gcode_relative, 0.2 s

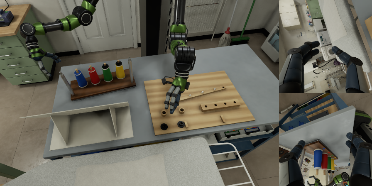R 715 -377 95, -11 40 -91, -96 -28 -1, 110, tips 0 -65 146, 12 62 147, -12 63 147. L 795 402 204, 95 -1 -31, -30 25 -92, 32, tips 0 25 146, 12 -24 146, -12 -24 146. Base. Camera 1182 448 813, -54 -27 -80, -40 92 -4

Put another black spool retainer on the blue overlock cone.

T1 G91 G1 X0.0 Y0.0 Z0.0 A0.0 B0.0 C0.0 S110.3
T2 G91 G1 X1.1 Y-7.7 Z-12.6 A10.0 B4.6 C-11.5 S32.1
